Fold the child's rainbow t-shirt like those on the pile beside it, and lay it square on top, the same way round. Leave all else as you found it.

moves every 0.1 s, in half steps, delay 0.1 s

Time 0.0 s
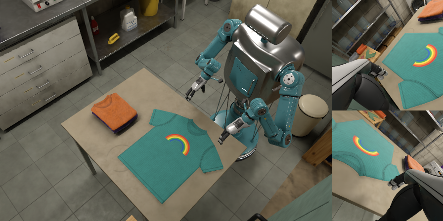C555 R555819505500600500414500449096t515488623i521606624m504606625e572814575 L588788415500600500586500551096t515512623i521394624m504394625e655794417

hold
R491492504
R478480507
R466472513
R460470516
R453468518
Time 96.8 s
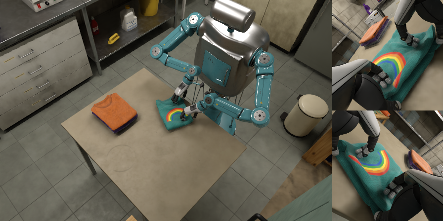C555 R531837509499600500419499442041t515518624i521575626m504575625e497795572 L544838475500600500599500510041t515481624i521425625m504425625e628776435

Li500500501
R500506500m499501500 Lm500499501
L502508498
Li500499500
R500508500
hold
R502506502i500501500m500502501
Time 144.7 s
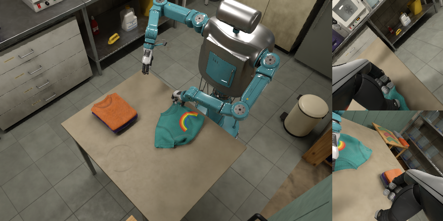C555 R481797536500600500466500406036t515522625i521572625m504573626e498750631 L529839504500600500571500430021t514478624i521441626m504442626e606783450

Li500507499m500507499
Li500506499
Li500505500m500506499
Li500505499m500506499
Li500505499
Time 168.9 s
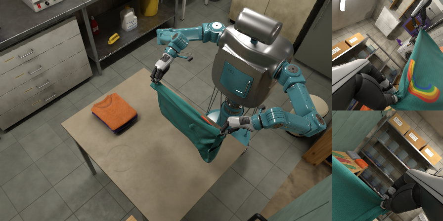C555 R496742465472591468440458432000t513544624i518556624m503554625e505748556 L568743394458591499591542500000t514468624i521453624m503456624e670746407

hold
hold
hold
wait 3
R498500500 L498500498
R490502492498502502500 L492500492500498500500
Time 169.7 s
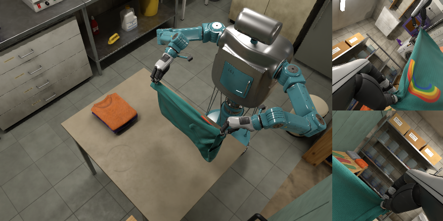C555 R496742465472591468440458432000t513544624i518556624m503554625e505748556 L568743394458591499591542500000t514468624i521453624m503456624e670746407

R481504484 L483500484502496502500e488494499
R472504478498502502500 L476500476501496504500
R469504475 L473502474499496504500
R465502472497502503500 L470504471499494506500
R462502469 L466504468499494506500
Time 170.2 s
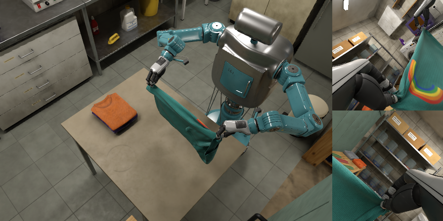C555 R489743459470590467439456434000t513544624i518556624m503554625e506749552 L561743388455589498589545504000t514468624i521453624m503456624e664746407

R460504467497502503500 L464504466499494506500
R458504466 L463504465499492506500
R458504466497502503500 L461504463499492506500
R458502466 L461504463498492508500
R458502466497502503500e507492477 L461502463498492508500
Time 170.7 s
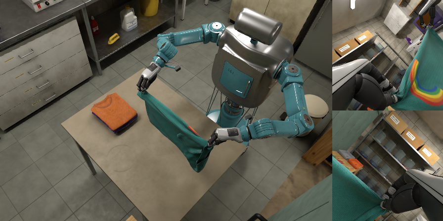C555 R478744450468589467439454436000t513544624i518556624m503554625e507749546 L551744379450586495586550509000t514468624i521453624m503456624e654746408

R458502466495502503500 L463502461499494506500
R460502469495502503500 L463500463499494506500
R461502471497502503500 L464502466499494506500
R463500473497502503500 L468502470497494505500
R467500474497502503500 L471502473497494505500
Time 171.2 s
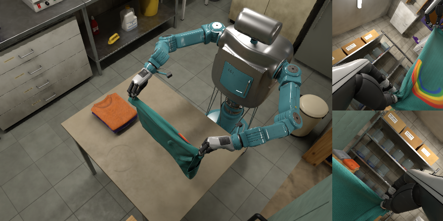C555 R468745442466587465439451438000t513544624i518556624m503554625e510747538 L541745370446584492583555513000t514468624i521453625m503456624e642745411

R470502477 L472502478497494505500
R475502482498502502500 L478502481499494504500
R486500491 L486500489
hold
L500500498
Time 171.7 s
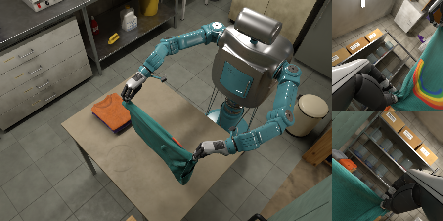C555 R463745438465587465439450439000t513544624i518556624m503554625e512746534 L536745366444582490581557515000t514468624i521453625m503456624e636744414

hold
hold
hold
hold
hold
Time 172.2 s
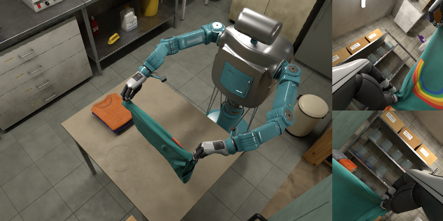C555 R463745438464586464439450439000t513544624i518556624m503554625e512746534 L536745366444582489581557515000t514468624i521453625m503456624e636744414

hold
hold
hold
R505506505 L505506503500502500500
R510512510 L509512506
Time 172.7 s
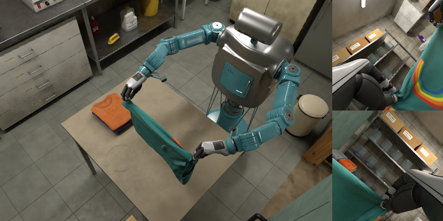C555 R463746438464586464439450439000t513544624i518556624m503554625e512747535 L536746366444582490581557515000t514468624i521453625m503456624e636744413

R512516513502500500500 L511516506498504500500
R512516513502500498500 L512518509
R513520515 L515522514500504498500e529510488
R515522516 L517524514500504498500e531512488
R515524518502500498500 L519522516500504498500
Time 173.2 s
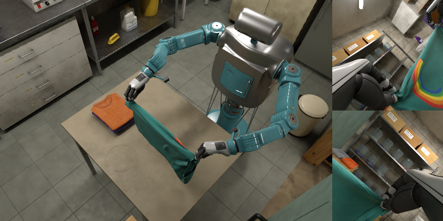C555 R467750442465587465439450439000t513544624i518556624m503554625e510751540 L540751369444582491581557512000t514468624i521453625m503456624e643748411

R517526516 L519524516500506498500
R517530518502500498500 L519526516500506498500
R518530520502500498500 L520528519500506498500
R520530523503500497500e492512527 L522530521500506498500
R522530521 L524534522500506498500
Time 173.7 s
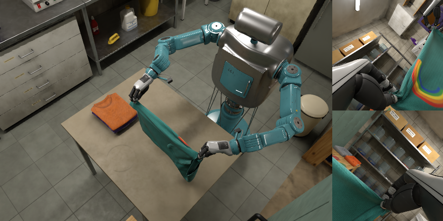C555 R472758447466588467438453438000t513544624i518556624m503554625e508756546 L545758374445583494583556508000t514468624i521453625m503456624e651754409

R522532523502500498500 L524536524500508498500
R523534525502500498500 L523536525500508498500
R523536527503500497500 L525536524500508498500
R523538527503500497500 L529538525500508498500
R525538528503500497500 L531540527500510498500
